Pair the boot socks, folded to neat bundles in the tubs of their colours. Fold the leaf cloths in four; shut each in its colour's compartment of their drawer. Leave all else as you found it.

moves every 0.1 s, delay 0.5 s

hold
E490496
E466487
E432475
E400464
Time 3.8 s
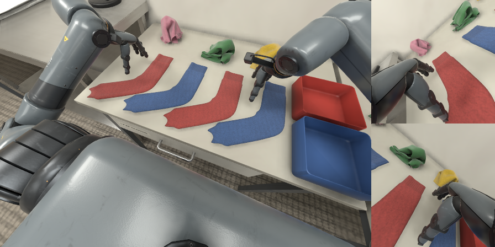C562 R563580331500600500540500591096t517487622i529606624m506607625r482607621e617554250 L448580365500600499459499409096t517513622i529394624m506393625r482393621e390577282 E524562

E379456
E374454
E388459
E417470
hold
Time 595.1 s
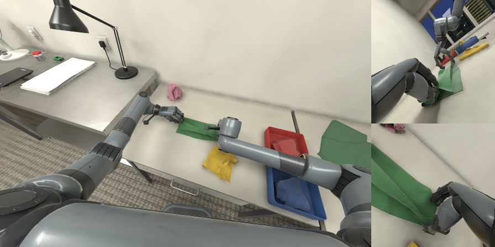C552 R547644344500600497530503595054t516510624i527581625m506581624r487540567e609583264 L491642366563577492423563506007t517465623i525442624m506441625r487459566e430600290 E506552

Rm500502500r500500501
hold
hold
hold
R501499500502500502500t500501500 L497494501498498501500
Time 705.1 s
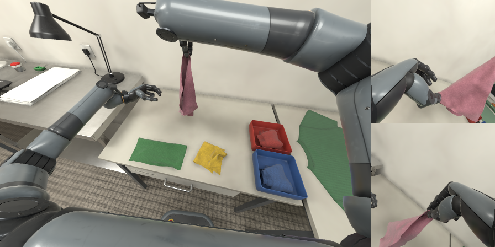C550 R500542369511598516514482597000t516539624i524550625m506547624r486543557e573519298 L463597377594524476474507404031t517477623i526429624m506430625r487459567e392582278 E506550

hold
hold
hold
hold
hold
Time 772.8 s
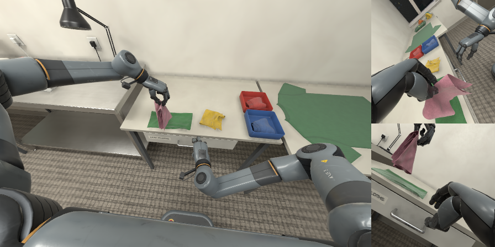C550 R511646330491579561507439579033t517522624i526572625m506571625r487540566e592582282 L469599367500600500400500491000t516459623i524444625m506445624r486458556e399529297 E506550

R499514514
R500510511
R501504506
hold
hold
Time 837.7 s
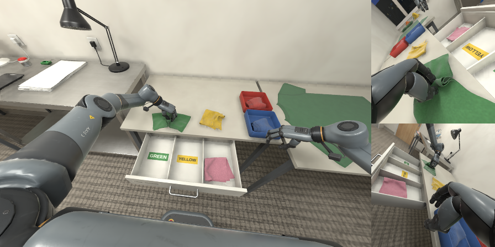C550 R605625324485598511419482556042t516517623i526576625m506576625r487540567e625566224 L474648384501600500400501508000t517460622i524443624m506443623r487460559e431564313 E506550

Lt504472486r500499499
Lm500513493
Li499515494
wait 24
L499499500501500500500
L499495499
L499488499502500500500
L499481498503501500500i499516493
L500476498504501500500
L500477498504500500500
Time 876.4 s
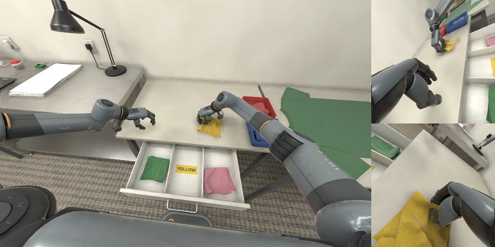C550 R529648375510599496408511538000t519545618i525561623m506559621r487540562e577579292 L449627354514599509419517444036t516480624i526427625m506427624r487460566e380540274 E506550

Rr500501499
Ri499485495r500501499
Rt501516493m500491496r500501499
R502503500i499484495
Rt501517492
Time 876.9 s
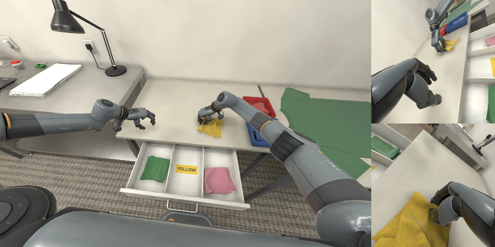C550 R530648375510599497408510538000t519545619i525560624m506557622r487541557e578579292 L449627354514599509419517444036t516480624i526427625m506427624r487460566e380540274 E506550

Rm500490495
Rt501518491i499483494
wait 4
Rm500490495
hold
hold
R501498500
R502494499
R502488499t502519491
R503483498500500501500
R502481498i499483493
R503481498501500501500m500490495
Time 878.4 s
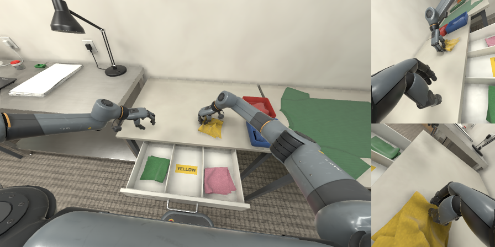C550 R530648375510599496408510538000t519545620i525560625m506555623r486542556e578579292 L449627354514599509419517444036t516480624i526427625m506427624r487460566e380540274 E506550

R503481498501500502500
R504481498t501519491
R504481497500501501500
R504480496
R504481495500500501500t501520490i499482493
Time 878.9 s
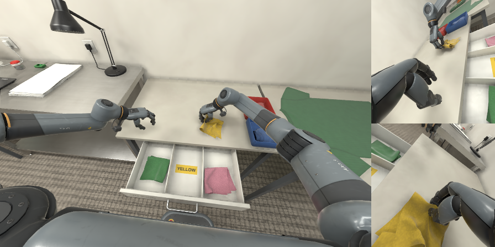C550 R531641374509599496408510538000t519545620i525560625m506555623r486542556e582577291 L449627354514599509419517444036t516480624i526427625m506427624r487460566e380540274 E506550

R503481495
R502483495500501501500
R501483495
R500483494500502502500
R498483493501504502500
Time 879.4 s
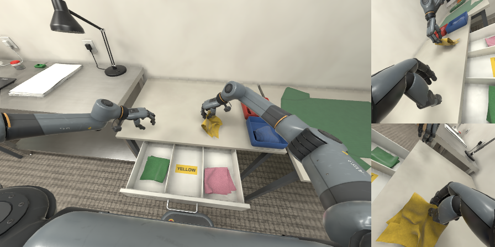C550 R533631373507600498408508539000t519545620i525560625m506555623r486542556e589574290 L449627354514599509419517444036t516480624i526427625m506427624r487460566e380540274 E506550

R497484492501504502500
R496484491500504501500
R495485490500505501500
R494485490501505502500
R494487490501504502500
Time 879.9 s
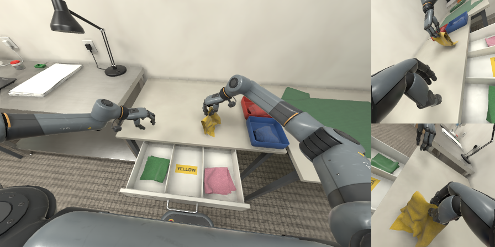C550 R534621370505600498409505541000t519545620i525560625m506555623r486542556e594571287 L449627354514599509419517444036t516480624i526427625m506427624r487460566e380540274 E506550

R494488491500503501500
R496491493500502501500
R496494495500502501500
R498497497
hold
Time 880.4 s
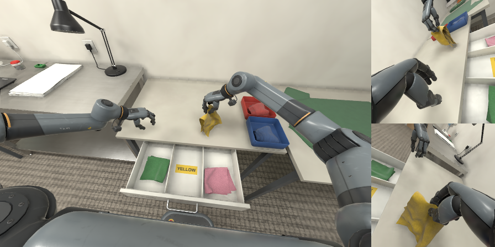C550 R531613365502600500413502549000t519545620i525560625m506555623r486542556e600568284 L449627354514599509419517444036t516480624i526427625m506427624r487460566e380540274 E506550

hold
hold
hold
hold
hold
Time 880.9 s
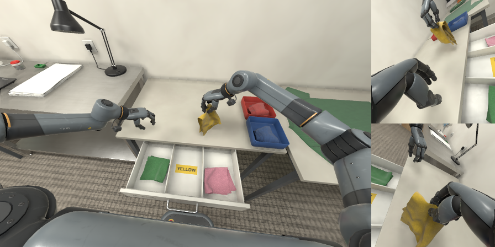C550 R529609362501600500415501552000t519545620i525560625m506555623r486542556e602566283 L449627354514599509419517444036t516480624i526427625m506427624r487460566e380540274 E506550

hold
hold
hold
hold
hold
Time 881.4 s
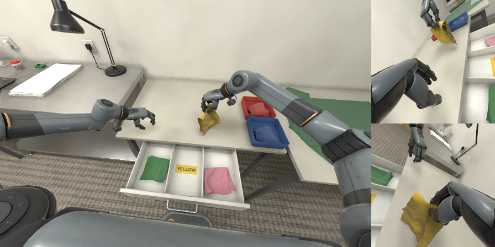C550 R529609362501600500415501552000t519545620i525560625m506555623r486542556e602566283 L449627354514599509419517444036t516480624i526427625m506427624r487460566e380540274 E506550

hold
hold
hold
hold
hold
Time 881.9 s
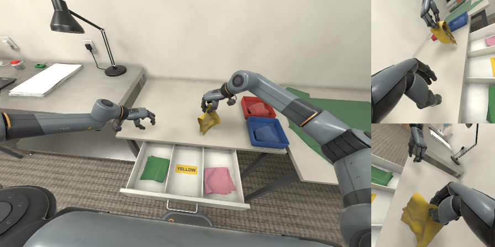C550 R529609362501600500415501552000t519545620i525560625m506555623r486542556e602566283 L449627354514599509419517444036t516480624i526427625m506427624r487460566e380540274 E506550

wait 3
B499500500
B491500500
B476500500
B460500500
B451500500
B450500500
B455500500
B468500500
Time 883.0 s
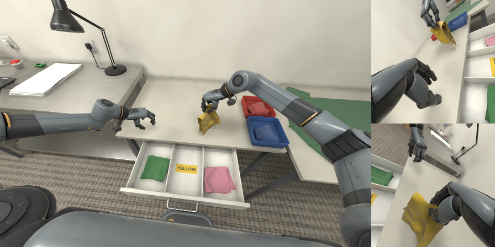C550 R529609361501600499415501552000t519545620i525560625m506555623r486542556e602566282 L449627354514599509419516444036t516480624i526427625m506427624r487460566e380540274 E506550

B485500500
hold
hold
hold
hold
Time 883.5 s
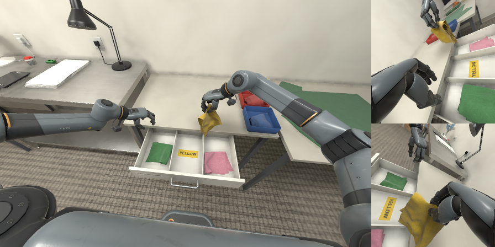C549 R529608363501600501415500552000t519545620i525560625m506555623r486542556e603567287 L449626355514599510419517445036t516480624i526427625m506427624r487460566e380540279 E506550

hold
R500500500
hold
hold
hold
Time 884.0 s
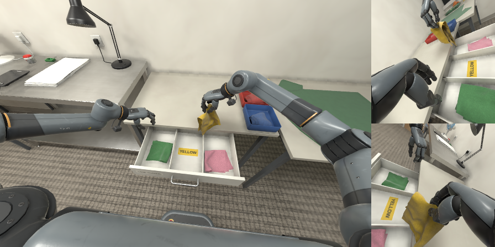C550 R529609362501600500415501552000t519545620i525560625m506555623r486542556e602566282 L449627354514599509419517444036t516480624i526427625m506427624r487460566e380540274 E506550

hold
hold
hold
hold
hold
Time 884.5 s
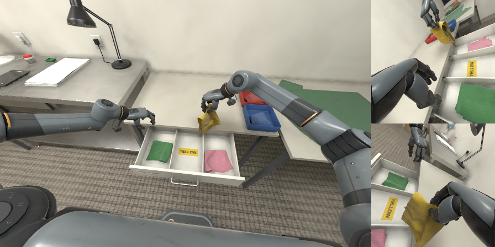C550 R529609362501600500415501552000t519545620i525560625m506555623r486542556e602566282 L449627354514599509419517444036t516480624i526427625m506427624r487460566e380540274 E506550

hold
hold
hold
hold
hold
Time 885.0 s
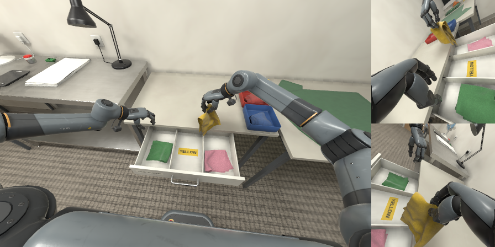C550 R529609362501600500415501552000t519545620i525560625m506555623r486542556e602566282 L449627354514599509419517444036t516480624i526427625m506427624r487460566e380540274 E506550

hold
hold
hold
hold
hold
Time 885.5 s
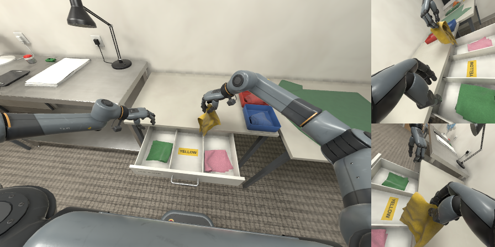C550 R529609362501600500415501552000t519545620i525560625m506555623r486542556e602566283 L449627354514599509419517444036t516480624i526427625m506427624r487460566e380540274 E506550

hold
hold
hold
hold
hold
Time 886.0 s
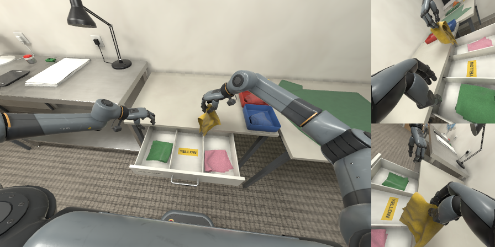C550 R529609362501600500415501552000t519545620i525560625m506555623r486542556e602566283 L449627354514599509419517444036t516480624i526427625m506427624r487460566e380540274 E506550

hold
hold
hold
R500497500e500497500 L500497500e500497500
R500489500e500489500 L500489500e500490500
R500481500e500481500 L500481500e500481500
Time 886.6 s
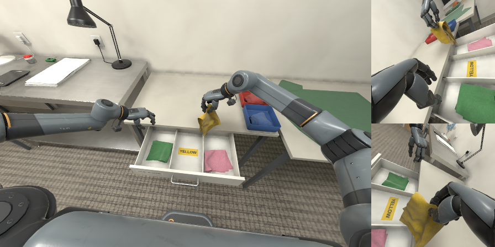C550 R529609362501600500415501552000t519545620i525560625m506555623r486542556e602566283 L449627354514599509419517444036t516480624i526427625m506427624r487460566e380540274 E506550

R500475499e500477500 L500476499e500477500
R500474499e500476500 L500474499e500475499
R500476500e500477500 L500476500e500477500
R500482500e500480500 L500482500e500480501
R500491500e500488500 L500491500
hold
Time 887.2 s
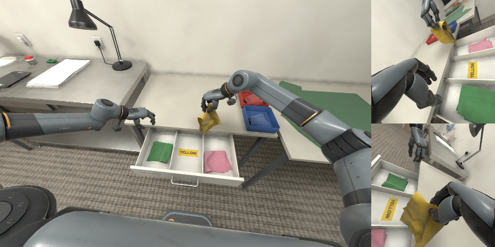C550 R529609362501600500415501552000t519545620i525560625m506555623r486542556e602566282 L449626354514599509419517444036t516480624i526427625m506427624r487460566e380540274 E506550

hold
hold
hold
hold
hold
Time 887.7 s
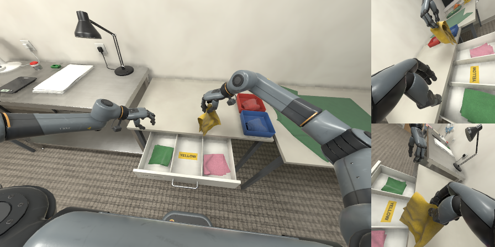C550 R529609362501600500415501552000t519545620i525560625m506555623r486542556e602566283 L449627354514599509419517445036t516480624i526427625m506427624r487460566e380540274 E506550

hold
hold
hold
R500502499502501502500
R501504498504502505500
R501506497506503508500
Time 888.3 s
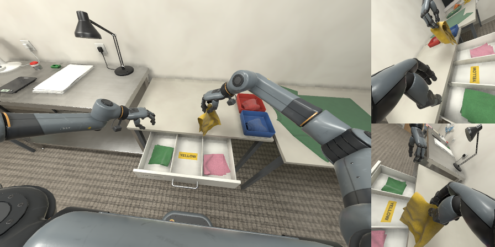C550 R529609362501600500415501552000t519545620i525560625m506555623r486542556e602566283 L449626354514599509419517444036t516480624i526427625m506427624r487460566e380540274 E506550

R501507496507503510500
R501508496508503510500
R500509496509504510500
R499508496508504511500
R499508495508503511500
R498507495508504510500
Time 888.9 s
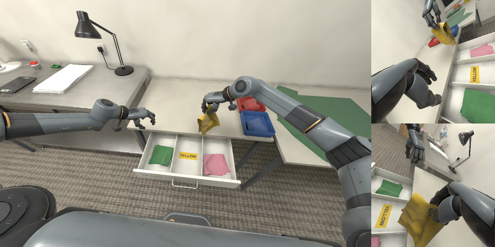C550 R529611361492599507417490555000t519545620i525560625m506555623r486542556e605569279 L449626354514599509419517444036t516480624i526427625m506427624r487460566e380540274 E506550

R498507494508504510500
R498507494509503511500
R498507494509503511500m500489494
R498507494508504510500
R497507494508504510500
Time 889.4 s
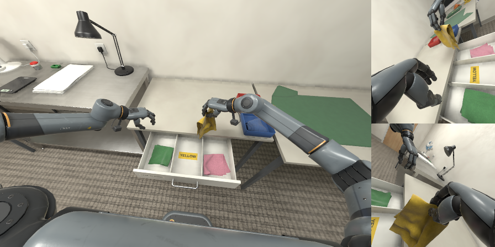C550 R528615360474594523425466556000t519545620i525560625m506555623r486542556e609578267 L449626354514599509419517444036t516480624i526427625m506427624r487460566e380540274 E506550

R497507494508504511500
R497506494508504510500
R497505494507505509500
R496505494505507507500
R495504494502510503500
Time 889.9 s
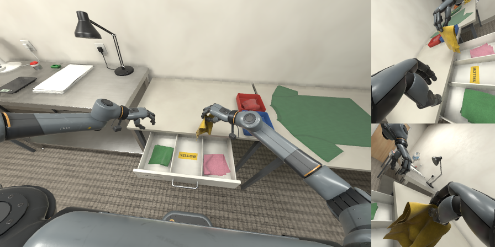C550 R526618357459583539437444554000t519545620i525560625m506555623r486542556e608592255 L449626354514599509419517444036t516480624i526427625m506427624r487460566e380540274 E506550

R494502495499512500500
R494502495498511499500
R489499494499508500500
R491499494500508500500e537449535
R497502495499511500500e525456531
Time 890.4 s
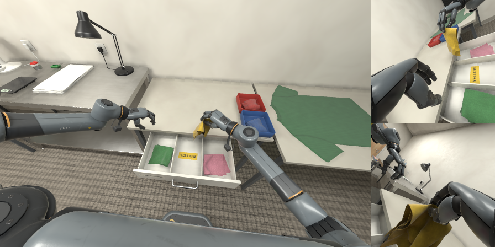C550 R524621355452570552453429552000t519546620i525560625m506555623r486542556e595608240 L449626354514599509419517444036t516480624i526427625m506427624r487460566e380540274 E506550

R497504493497513499500
R493503492497514498500
R491503491497514498500
R490502491497513499500
R490502491497513499500e487513507
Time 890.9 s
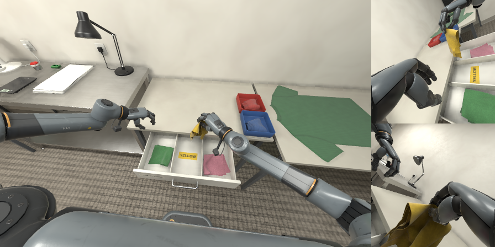C550 R520621352463572559463430561000t519546620i525560625m506555623r486542556e609593248 L449627354514599509419517444036t516480624i526427625m506427624r487460566e380540274 E506550

R490501490497514498500e484515507
R489501490498514498500e481518505
R490502489498513499500e478520503
R491502489497513499500e478520503
R492501489495511499500
